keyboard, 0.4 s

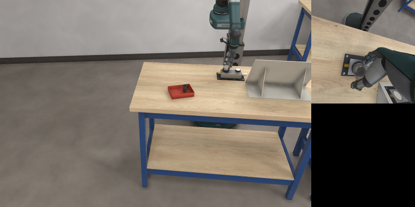R 518 1001 1905, -38 80 -46, 50 60 62, 75, tips 15 2 124, 21 91 125, 4 92 126. Base. Camera 1960, 0 58 82, 100 1 0

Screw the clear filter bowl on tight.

> x10 thumb 0 5 0 index 0 -5 0 middle 0 -5 0
